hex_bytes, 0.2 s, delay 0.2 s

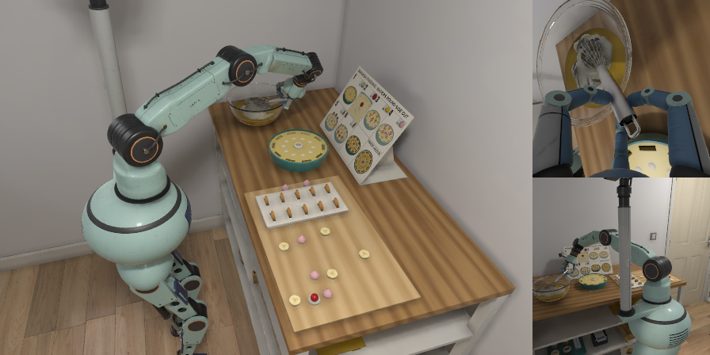R 76 792 1471, -34 82 46, 69 55 -47, 23, tips 0 -24 132, 15 9 132, -15 9 132. Base. Camera 921, 0 63 77, 100 0 0

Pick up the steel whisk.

7FB7BB7DC7C7807811F0A800800800800800800800800800800800800
